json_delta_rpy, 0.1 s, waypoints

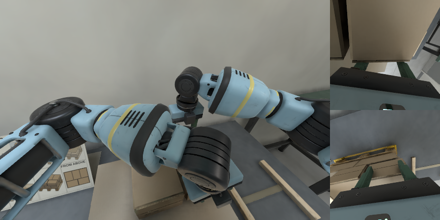R 532 -55 266, 2 -1 -100, 29 -96 1, 71. L 331 -123 251, 10 -34 -94, 28 -89 35, 71. Base. Camera 206 4 613, 80 3 -60, 4 -100 0

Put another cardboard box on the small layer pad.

{"right": {"position": {"x": -8.1, "y": 5.9, "z": -4.7}, "rotation": {"roll": -0.2, "pitch": 0.7, "yaw": -0.1}}, "left": {"position": {"x": 10.5, "y": 6.2, "z": -2.3}, "rotation": {"roll": 0.3, "pitch": -0.5, "yaw": -0.5}}, "base": {"forward": -0.1, "left": 0.4, "turn_left": 0.0}}
